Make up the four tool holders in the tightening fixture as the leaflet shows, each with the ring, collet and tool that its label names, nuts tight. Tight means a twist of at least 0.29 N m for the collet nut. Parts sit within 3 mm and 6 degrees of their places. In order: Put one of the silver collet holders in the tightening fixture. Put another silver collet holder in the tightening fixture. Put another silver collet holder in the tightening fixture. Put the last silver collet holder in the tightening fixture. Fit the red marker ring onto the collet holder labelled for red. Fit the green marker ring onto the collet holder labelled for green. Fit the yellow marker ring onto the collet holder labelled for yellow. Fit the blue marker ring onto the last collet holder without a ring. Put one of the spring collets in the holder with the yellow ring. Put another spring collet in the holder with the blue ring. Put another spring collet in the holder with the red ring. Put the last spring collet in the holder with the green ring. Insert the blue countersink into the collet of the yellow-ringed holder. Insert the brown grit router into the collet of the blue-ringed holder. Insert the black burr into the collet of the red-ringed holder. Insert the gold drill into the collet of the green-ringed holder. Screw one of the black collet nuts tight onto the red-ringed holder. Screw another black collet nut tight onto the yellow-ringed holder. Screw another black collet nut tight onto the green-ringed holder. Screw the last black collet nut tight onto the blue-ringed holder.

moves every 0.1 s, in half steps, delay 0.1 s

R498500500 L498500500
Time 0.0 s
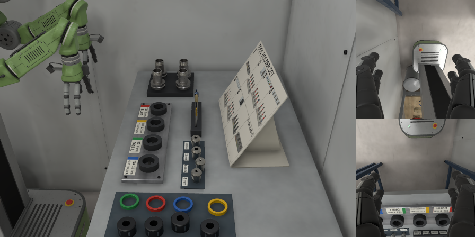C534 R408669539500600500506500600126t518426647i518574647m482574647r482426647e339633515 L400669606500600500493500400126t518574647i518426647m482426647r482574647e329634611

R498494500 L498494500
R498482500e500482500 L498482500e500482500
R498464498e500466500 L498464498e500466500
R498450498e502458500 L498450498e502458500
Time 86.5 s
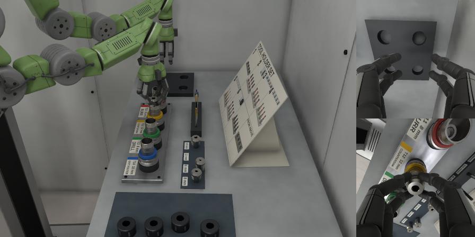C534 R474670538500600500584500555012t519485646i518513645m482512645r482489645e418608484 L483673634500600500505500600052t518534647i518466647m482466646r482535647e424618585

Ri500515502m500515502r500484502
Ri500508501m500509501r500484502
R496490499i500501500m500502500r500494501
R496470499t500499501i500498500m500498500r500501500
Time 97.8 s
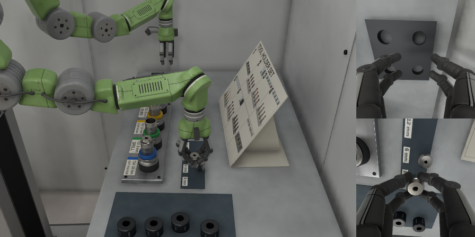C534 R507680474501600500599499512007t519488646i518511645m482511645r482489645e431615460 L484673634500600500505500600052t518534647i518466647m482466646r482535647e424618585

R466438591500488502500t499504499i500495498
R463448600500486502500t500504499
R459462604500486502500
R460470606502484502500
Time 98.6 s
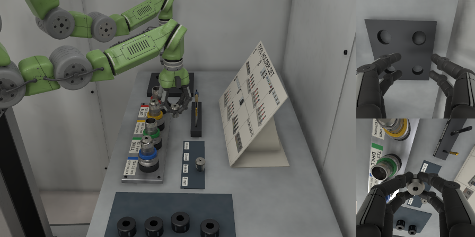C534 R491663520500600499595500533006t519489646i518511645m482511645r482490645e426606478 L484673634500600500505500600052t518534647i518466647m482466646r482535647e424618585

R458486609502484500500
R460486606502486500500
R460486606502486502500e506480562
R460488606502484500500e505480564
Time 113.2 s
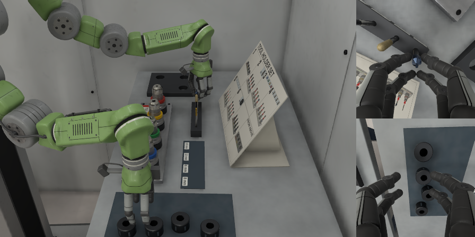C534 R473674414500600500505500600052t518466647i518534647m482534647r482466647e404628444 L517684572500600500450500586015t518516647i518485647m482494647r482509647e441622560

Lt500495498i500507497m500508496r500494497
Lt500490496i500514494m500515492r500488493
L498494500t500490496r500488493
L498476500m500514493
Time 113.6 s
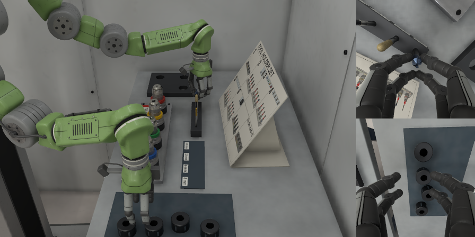C534 R473674414500600500505500600052t518466647i518534647m482534647r482466647e404628444 L517684572500600500450500586011t518514646i518487646m482496646r482507646e441622560

L496454499m500514493r500488494
L496424499i500513495
L489404495t500490496i500514494m500516492r500486493
L473396479t500489495i500516493m500517491r500485492
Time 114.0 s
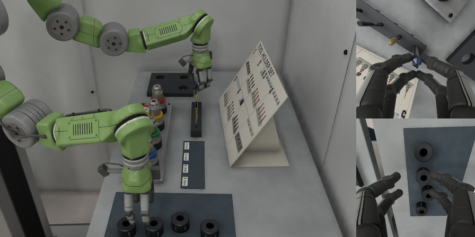C534 R473674414500600500505500600052t518466647i518534647m482534647r482466647e404628444 L517672572501600500450500586011t518514646i518487646m482496646r482507646e440620560

L448408459t500488495i500517493m500519490r500483491
L428426441
L414448433
L407464426
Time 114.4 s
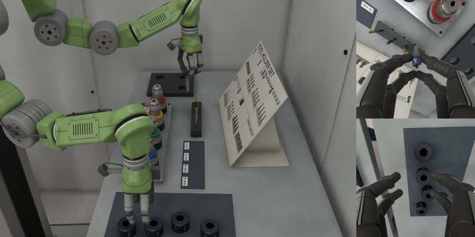C534 R473674414500600500505500600052t518466647i518534647m482534647r482466647e404628444 L505655562502600500450500586010t518514646i518488646m482496646r482507646e433617556

L405474424
L408478428
L414482433
Re502502500 L430486447e436466488
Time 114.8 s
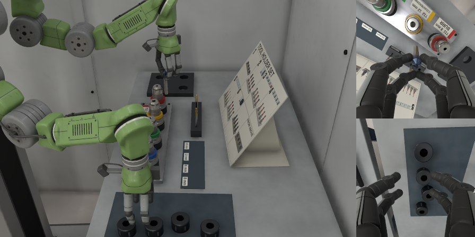C534 R473674414500600500505500600052t518466647i518534647m482534647r482466647e404628444 L484649545502600501450500586010t518514646i518488646m482496646r482507646e412615549

L451490462e459474493
L473496479e481486496
L489500493
hold
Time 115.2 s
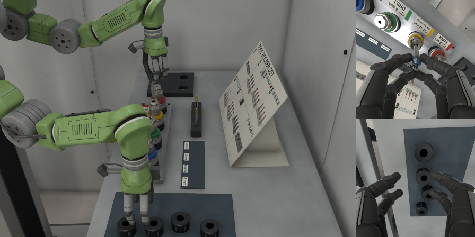C534 R473674414500600500505500600052t518466647i518534647m482534647r482466647e404629444 L478648540501600501450500587010t518514646i518488646m482496646r482507646e406612548

hold
hold
hold
hold
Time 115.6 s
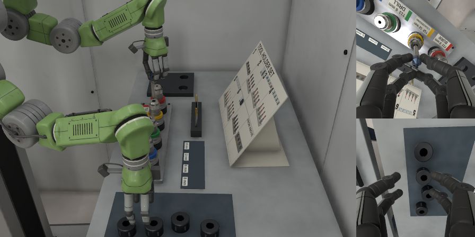C534 R473674414500600500505500600052t518466647i518534647m482534647r482466647e404629444 L478648540500600500450500586010t518514646i518488646m482496646r482507646e406612548

hold
hold
L498508500
L500518500
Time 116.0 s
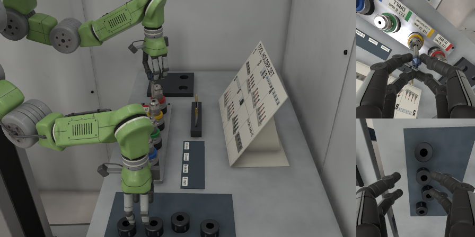C534 R473674414500600500505500600052t518466647i518534647m482534647r482466647e404629444 L478648540500600500450500586010t518514646i518488646m482496646r482507646e406612548

L500522500
L498518502
L496510503
hold
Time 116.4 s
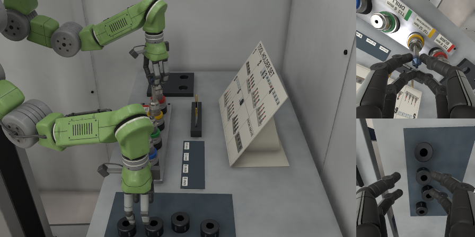C534 R473674414500600500505500600052t518466647i518534647m482534647r482466647e404629444 L478652540500600500450500587010t518514646i518488646m482496646r482507646e406615548

L498500500
hold
hold
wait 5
L498514502
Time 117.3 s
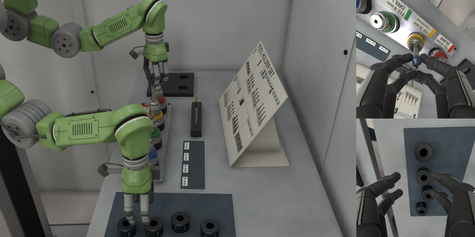C534 R473674414500600500505500600052t518466647i518534647m482534647r482466647e404629444 L478653540500600500450500586010t518514646i518488646m482496646r482507646e406616548

Re502502500 L498528502e496512501
L498540500e494514501
L498544500e494516501
L498542500e492518501
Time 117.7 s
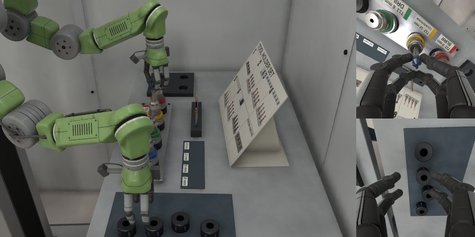C534 R473674414500600500505500600052t518466647i518534647m482534647r482466647e404629444 L478658540500600500450500586010t518514646i518488646m482496646r482507646e405618549

L498534500t500491497i500513495m500514493r500487494e494514501
L498522500t500497499i500505498m500505498r500495498e496510501
L498508502t500501500i500499500m500499500r500501500e500506500
Lt500501500i500499500m500499500r500501500
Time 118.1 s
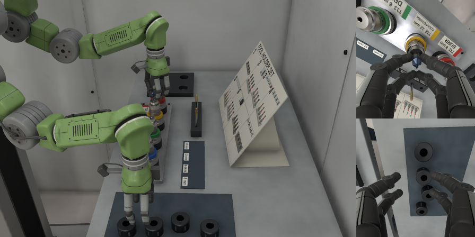C534 R473674414500600500505500600052t518466647i518534647m482534647r482466647e404630444 L478666540500600500450500586011t518514646i518487646m482496646r482507646e404621549

Lt500502500i500498500m500498500r500502500
Lt500502500i500498500m500498500r500502500
L498500500t500506500i500494500m500493500r500507500
Lt500507500i500492500m500485500r500512500
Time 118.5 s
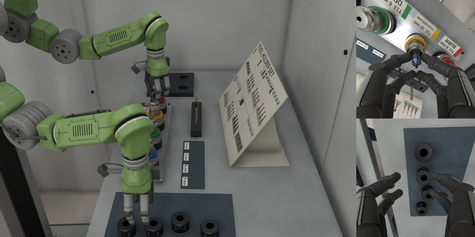C534 R473674414500600500505500600052t518466647i518534647m482534647r482466647e404630444 L478666540500600500450500586016t518517646i518485646m482493647r482509646e404621549

Lt500504500i500495500
hold
hold
L498498502
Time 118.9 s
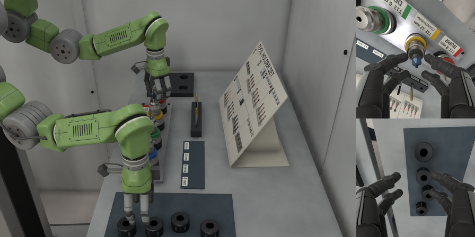C534 R473674414500600500505500600052t518466647i518534647m482534647r482466647e404630444 L478666540500600500450500586028t518523646i518479646m482480647r482520646e403621549

L498496502m500499500
hold
L498486500
L498470500m500501500
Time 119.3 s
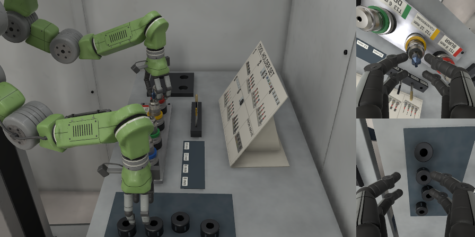C534 R473674414500600500505500600052t518466647i518534647m482534647r482466647e404630444 L478665540500600500450500587028t518522646i518479646m482478647r482521646e404621549

L498450500t500499500i500502500m500503500r500498500
L498434500t500494499i500508498m500509498r500492498
L500436502t500499500i500502500m500503499r500498500
L505452505t500494498i500508498m500509497r500492498
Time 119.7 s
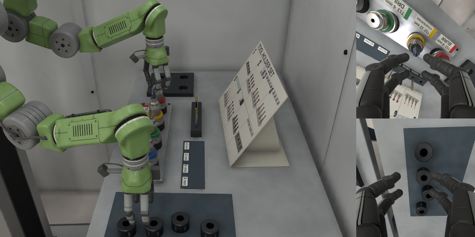C534 R473674414500600500505500600052t518466647i518534647m482534647r482466647e404630444 L478654540500600500450500586021t518519646i518483645m482483646r482517645e405616549

L520478513t500501501i500497501m500496501r500503501
L541504523500498500500t500501501
L563528532
L578542542500498500500
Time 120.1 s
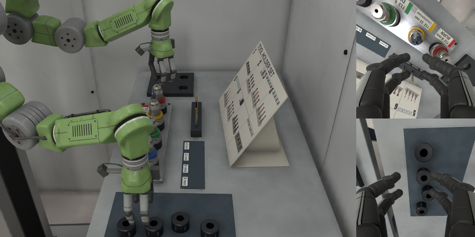C534 R473674414500600500505500600052t518466647i518534647m482534647r482466647e404630444 L486653544500600500449500586022t518519647i518481646m482481646r482519646e413613549

L587552547
L591556548500498498500
L587554545499496496500
L578550542
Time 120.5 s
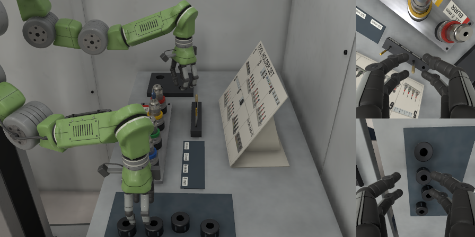C534 R473674414500600500505500600052t518466647i518534647m482534647r482466647e404630444 L503663553498600500448499585023t518520647i518480646m482480646r482520646e426615551

L563540534
L546528526
L526516515
hold
